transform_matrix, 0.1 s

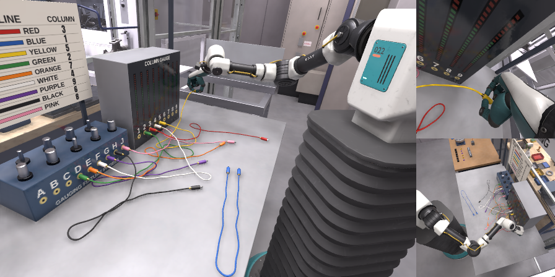R 429 -630 145, -6 -6 -100, 67 -74 0, 1, tips 17 35 106, 18 58 108, 6 45 62, -10 43 56, -22 42 50. Base. Camera 589 493 515, -19 -86 -48, -98 17 8
matrix: 0.737 0.673 -0.061 0.429 0.671 -0.739 -0.060 -0.630 -0.086 0.003 -0.996 0.145; gripper: 0.001; thumb: 0.017 0.035 0.106; index: 0.018 0.058 0.108; middle: 0.006 0.045 0.062; ring: -0.010 0.043 0.056; little: -0.022 0.042 0.050
base: 0.000 0.000 0.000

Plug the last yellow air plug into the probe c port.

matrix: 0.845 0.535 -0.029 0.418 0.534 -0.845 -0.026 -0.603 -0.038 0.007 -0.999 0.138; gripper: 0.000; thumb: 0.018 0.046 0.101; index: 0.020 0.047 0.101; middle: 0.007 0.044 0.063; ring: -0.010 0.042 0.056; little: -0.021 0.042 0.051
